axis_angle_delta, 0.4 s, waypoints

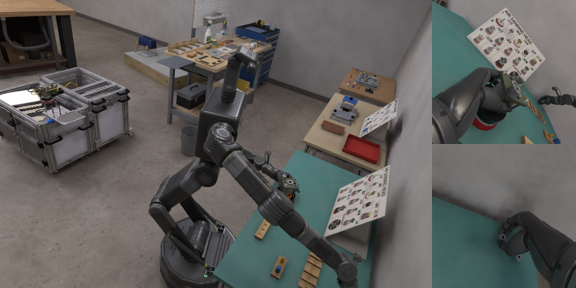R 628 -531 841, 0 0 -100, 83 -56 0, 13, tips 15 35 123, 23 62 125, 7 63 125, -9 40 60, -21 40 54. L 388 15 895, 33 -94 -9, -94 -33 1, 52, tips 9 -15 127, 28 -86 127, 2 -80 132, -13 -118 118, -30 -109 99. Base. Camera 105 -1127 1840, -9 82 -56, 97 21 14

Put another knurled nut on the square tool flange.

right position: -1.2 2.3 3.5; rotation: 0.21 0.10 0.97 0.5; gripper: 0.0; thumb: 0.1 1.9 -0.7; index: -0.2 -1.1 -0.4; middle: -0.1 -1.1 -0.5; ring: -0.1 0.1 -0.3; little: 0.0 0.1 -0.3
left position: 0.0 -0.1 0.0; rotation: 0.39 -0.91 0.13 0.6; gripper: 3.7; thumb: 0.2 -3.1 -0.4; index: -0.2 1.8 0.0; middle: 0.0 1.1 -0.2; ring: 0.0 0.0 0.0; little: -0.1 -0.1 -0.1
base: 0.0 0.0 0.0
